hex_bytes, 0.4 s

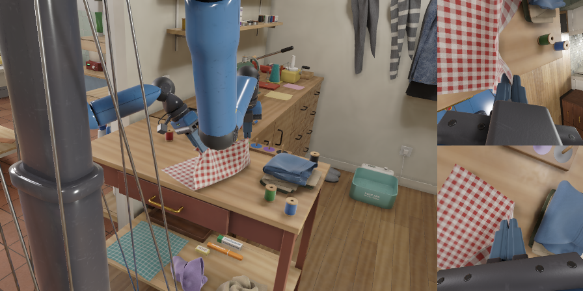R 135 454 1111, 12 97 21, 99 -12 1, 2. L -22 458 977, 58 81 -8, 53 -45 -72, 6. Base. Camera 1419, 3 42 91, 100 -7 0

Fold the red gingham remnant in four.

8427C781A80D7FB802FFF7D17BC7DB7DD7E67F1FF6800800800
